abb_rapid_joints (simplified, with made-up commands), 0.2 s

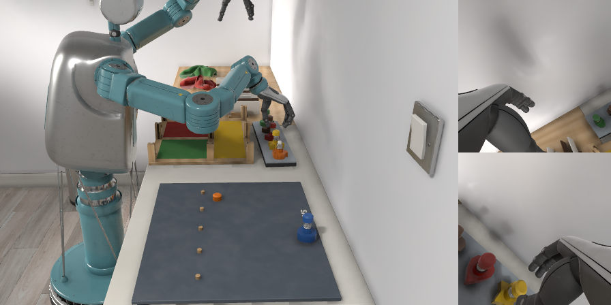R joints 90 47 -68 104 48 -86 63, 618 -241 108, 3 -1 -100, 98 -19 3, 41, tips 15 19 124, 22 75 126, 4 75 125. L joints 126 12 -55 74 65 -115 51, 562 81 413, 0 0 -100, -100 0 0, 96, tips 15 12 123, 21 -106 124, 4 -106 125. Torso joints 188. Base. Camera 103 -1614 652, 23 88 -41, 97 -25 0
T_ROB_R: MoveAbsJ [89.5,46.5,-68.2,104.5,47.8,-86.3,63.3], v10, fine, tool0;
T_ROB_R: g_MoveTo 41.0;
T_ROB_R: Set_thumb [14.7,18.8,124.2];
T_ROB_R: Set_index [21.5,74.9,125.7];
T_ROB_R: Set_middle [3.8,74.8,124.9];
T_ROB_L: MoveAbsJ [126.4,12.1,-55.0,73.5,65.2,-115.0,51.4], v10, fine, tool0;
T_ROB_L: g_MoveTo 96.0;
T_ROB_L: Set_thumb [15.2,12.0,123.1];
T_ROB_L: Set_index [21.2,-105.7,124.2];
T_ROB_L: Set_middle [4.1,-106.2,125.3];
Set_torso [187.6];
Set_base [0.0,0.0,0.0];

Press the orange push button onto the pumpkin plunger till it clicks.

T_ROB_R: MoveAbsJ [89.3,48.5,-67.6,106.3,48.6,-86.3,63.0], v50, fine, tool0;
T_ROB_R: Set_thumb [14.8,18.6,124.2];
T_ROB_R: Set_index [21.5,75.0,125.7];
T_ROB_R: Set_middle [3.9,74.9,124.8];
Set_base [0.0,-0.1,0.0];
